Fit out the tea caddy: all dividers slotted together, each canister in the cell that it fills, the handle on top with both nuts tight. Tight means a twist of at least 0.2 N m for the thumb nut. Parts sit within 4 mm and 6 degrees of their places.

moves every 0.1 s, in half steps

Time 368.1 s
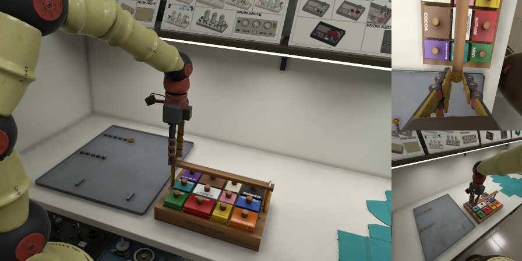C526 R489624462499600501469500405023e433511385

R500496496500586500500
R498496496500586500500
R498496496500586500500
R498496496500586500500
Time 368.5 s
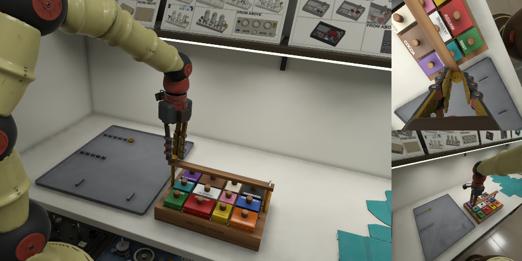C526 R489624462500600501421501439023e433510385

R500496496500586500500
R500496498500586500500
R500496498500586500500
R500496498500570500500
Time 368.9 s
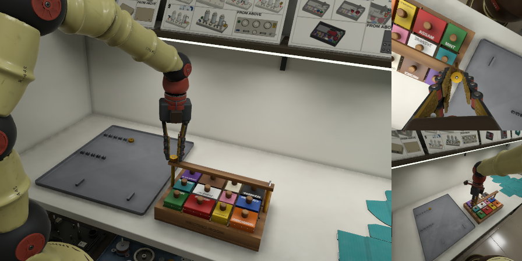C526 R489624462500600501400500493023e432510385

R498496496500538500500
hold
hold
R498496496500500500514
hold
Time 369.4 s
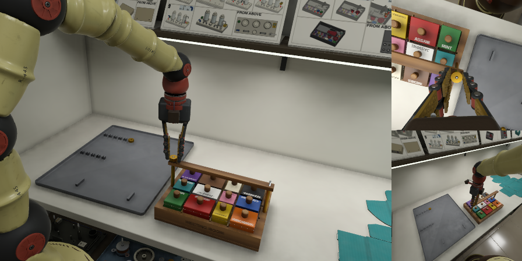C526 R489624462501600501400501503023e432510385

hold
hold
R500496498
hold
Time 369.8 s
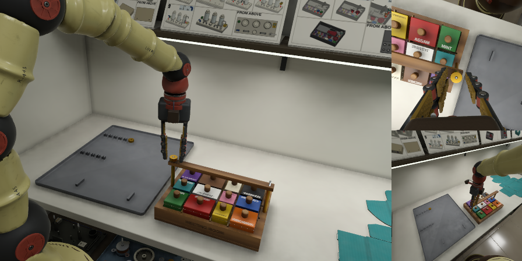C526 R489624462501600501400501503037e432510385

hold
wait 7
R500498496500500500462
hold
hold
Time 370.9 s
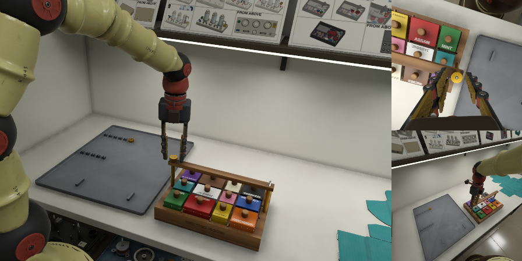C526 R489624462501600501400501503037e432510385

hold
hold
R498496498
hold
